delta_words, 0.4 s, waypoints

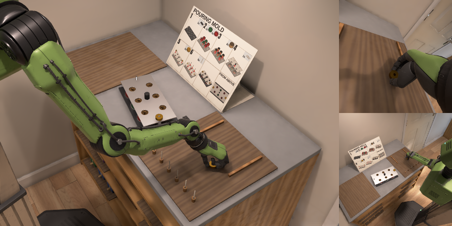R 172 1095 873, 0 100 0, 100 0 0, 23, tips 15 28 124, 24 66 126, 6 65 125, -10 40 64. Base. Camera 1120, 1 69 72, 100 -1 0

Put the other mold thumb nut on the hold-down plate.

R up 39 cw 5 close 15t501511498i499493498m500495498r500501496 B500500500
